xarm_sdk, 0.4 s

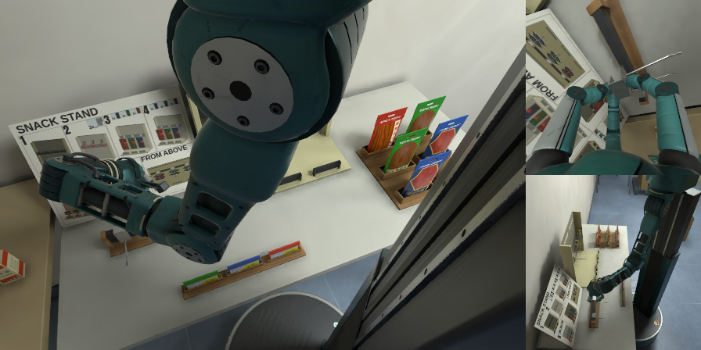R 478 -53 131, 15 -14 -98, 22 97 -11, 14, tips 0 -7 151, 27 15 152, -7 4 150. Base. Camera -7 175 765, 31 -54 -79, -89 -46 -3
arm.set_servo_cartesian([478.3, -53.5, 130.7, -173.8, 10.5, 168.1])
arm.set_gripper_position(78)
arm.move_thumb(0.0, -7.1, 150.5)
arm.move_index(26.6, 15.3, 152.3)
arm.move_middle(-6.5, 3.8, 149.7)
base.move(0.0, 0.0, 0.0)

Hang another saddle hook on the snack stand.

arm.set_servo_cartesian([447.6, -117.3, 181.3, -173.8, 10.4, 168.0])
arm.set_gripper_position(0)
arm.move_thumb(0.0, -1.2, 147.5)
arm.move_index(12.1, 7.1, 146.7)
arm.move_middle(1.4, -0.9, 144.9)
